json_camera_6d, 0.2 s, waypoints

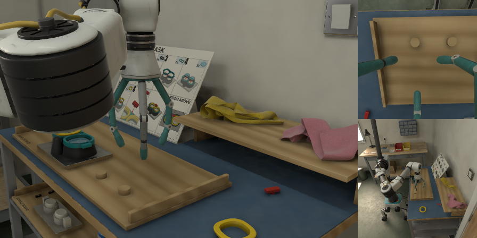R -78 56 780, -1 96 29, -15 -28 95, 87, tips 0 -50 199, 43 25 200, -44 25 200. Base. Camera 380, 1 -96 -28
{"arm": {"position": [-0.078, 0.056, 0.780], "rotation": [-0.988, 0.034, -0.151, -0.155, -0.285, 0.946], "gripper": 0.087, "thumb": [0.000, -0.050, 0.199], "index": [0.043, 0.025, 0.200], "middle": [-0.044, 0.025, 0.200]}, "base": [0.000, 0.000, 0.000]}

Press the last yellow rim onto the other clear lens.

{"arm": {"position": [-0.041, 0.068, 0.747], "rotation": [-0.971, 0.061, -0.233, -0.240, -0.281, 0.929], "gripper": 0.088, "thumb": [0.000, -0.050, 0.199], "index": [0.043, 0.025, 0.200], "middle": [-0.044, 0.025, 0.200]}, "base": [0.000, 0.000, 0.000]}
